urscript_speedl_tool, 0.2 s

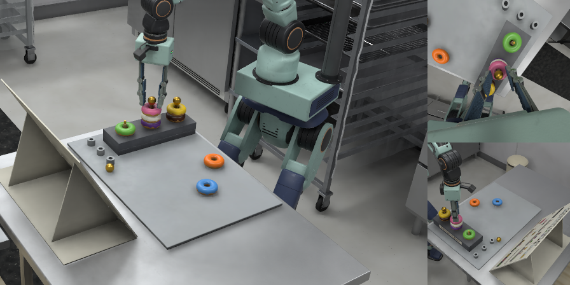R -85 959 1772, 0 100 0, -98 0 17, 38. Base. Camera 1098, 5 52 85, 100 -9 0

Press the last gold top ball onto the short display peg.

speedl(in_tool([0.000, 0.000, -0.037, 0.00, 0.00, 0.00]), a=5)
rq_move(185)
set_base([0.000, 0.000, 0.00])
